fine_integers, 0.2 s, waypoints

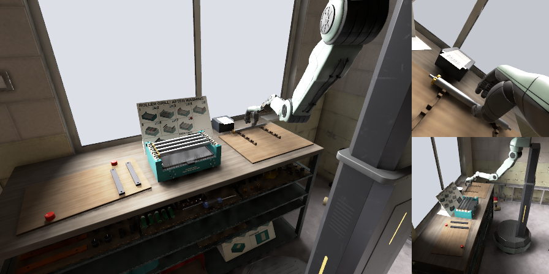R 779 -212 68, 24 2 -97, 97 7 24, 31, tips 20 31 148, 31 81 150, 8 81 150, -14 49 80. Base. Camera -350 574 633, 83 -34 -44, -38 -92 -1
77915,-21200,6830,20171,21691,2687,3088,1969,3096,14845,3095,8100,14969,818,8088,14953,-1369,4873,7973,0,0,0

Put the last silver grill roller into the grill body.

78249,-21252,5172,20141,21670,2713,3153,1964,3095,14873,3092,7950,14969,815,8072,14953,-1368,4872,7983,0,0,11
